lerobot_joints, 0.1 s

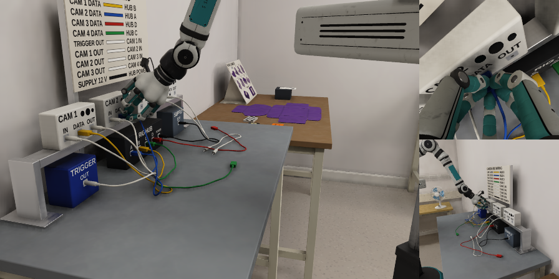R joints -27 59 95 145 23 20, 665 377 176, 51 52 -68, -48 -49 -73, 15, tips 0 -12 144, 11 -3 144, 10 15 147, -10 15 146, -11 -3 144. Torso joints 930. Base. Camera -347 652 401, 84 -45 -29, -47 -88 0
{"j1.pos": -27.4, "j2.pos": 59.2, "j3.pos": 94.6, "j4.pos": 145.4, "j5.pos": 23.1, "j6.pos": 19.9, "grip.pos": 10, "thumb_x.pos": 0.0, "thumb_y.pos": -11.5, "thumb_z.pos": 144.0, "index_x.pos": 11.2, "index_y.pos": -2.9, "index_z.pos": 144.2, "middle_x.pos": 9.6, "middle_y.pos": 15.3, "middle_z.pos": 146.7, "ring_x.pos": -9.5, "ring_y.pos": 14.8, "ring_z.pos": 146.4, "little_x.pos": -10.8, "little_y.pos": -3.0, "little_z.pos": 144.0, "t1.pos": 930.0, "forward.pos": 0.0, "left.pos": 0.0, "turn_left.pos": 0.0}

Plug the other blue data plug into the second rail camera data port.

{"j1.pos": -27.4, "j2.pos": 59.4, "j3.pos": 94.7, "j4.pos": 146.6, "j5.pos": 24.4, "j6.pos": 18.7, "grip.pos": 0, "thumb_x.pos": 0.0, "thumb_y.pos": -11.7, "thumb_z.pos": 144.3, "index_x.pos": 8.9, "index_y.pos": -2.7, "index_z.pos": 143.3, "middle_x.pos": 5.4, "middle_y.pos": 7.3, "middle_z.pos": 143.0, "ring_x.pos": -6.1, "ring_y.pos": 8.6, "ring_z.pos": 143.6, "little_x.pos": -8.5, "little_y.pos": -2.9, "little_z.pos": 143.2, "t1.pos": 930.0, "forward.pos": 0.3, "left.pos": 0.2, "turn_left.pos": 0.0}
